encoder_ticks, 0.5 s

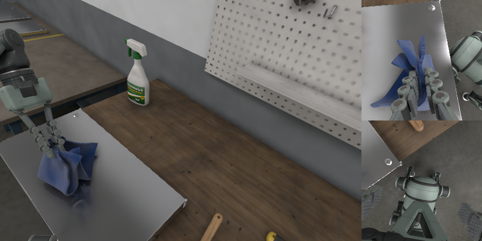R joints 155 4 -110 67 -26 105 -120, 403 57 243, 0 0 -100, 0 -100 0, 116. L joints 163 -14 92 111 39 107 -125, 271 389 166, 36 -40 -85, -62 -78 11, 11. Torso joints 209. Camera 519 39 577, 10 76 -64, 99 -4 11
3807,2091,792,2812,1752,3246,684,116,3901,1884,3092,3314,2496,3267,627,11,209

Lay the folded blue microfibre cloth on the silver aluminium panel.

3807,2091,792,2812,1752,3246,684,116,3878,1886,3035,3337,2539,3228,705,9,209
